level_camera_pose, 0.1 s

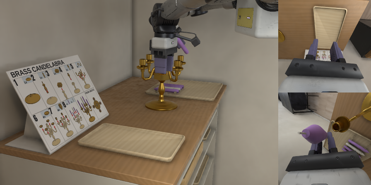R 207 166 1531, 65 72 -25, -76 65 -9, 20. L 83 189 1006, -1 100 0, -48 0 -88, 38. Base. Camera 1321, 0 26 97, 100 -1 0
R552542633565572475424565491020 L521547502499600500452500412038 B500500500

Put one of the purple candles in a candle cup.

R552536623564573475425551458000
